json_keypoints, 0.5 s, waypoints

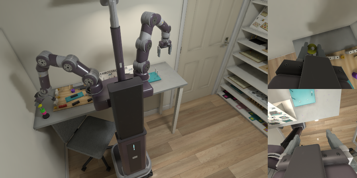R 230 -470 387, 0 0 -100, 0 -100 0, 94. L 271 663 168, 29 58 -76, 90 -44 0, 32. Base. Camera -912 182 1094, 73 -22 -65, -33 -94 -5
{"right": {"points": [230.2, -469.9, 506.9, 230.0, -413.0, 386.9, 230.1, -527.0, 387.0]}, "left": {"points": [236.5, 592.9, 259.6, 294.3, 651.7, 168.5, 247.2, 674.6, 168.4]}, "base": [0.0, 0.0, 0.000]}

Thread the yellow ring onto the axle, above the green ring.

{"right": {"points": [230.1, -470.1, 506.9, 229.9, -413.2, 386.8, 230.0, -527.2, 386.9]}, "left": {"points": [237.7, 593.5, 248.7, 280.2, 658.7, 156.8, 262.2, 667.4, 156.8]}, "base": [-0.1, -0.1, 0.000]}
